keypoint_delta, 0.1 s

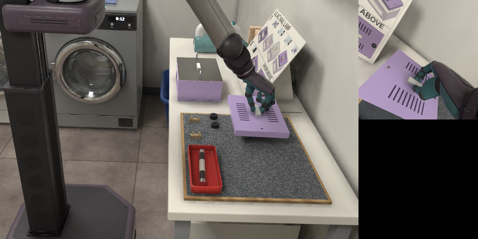R 276 592 1109, 0 100 0, 100 0 1, 9, tips 17 36 123, 22 60 125, 10 60 124, -10 41 57, -20 38 53. Base. Camera 685, 3 50 86, 100 -5 0

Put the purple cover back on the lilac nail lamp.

R499488501510500500491500500t502538479i498481492m496482491r499500500l501500500 B500500500
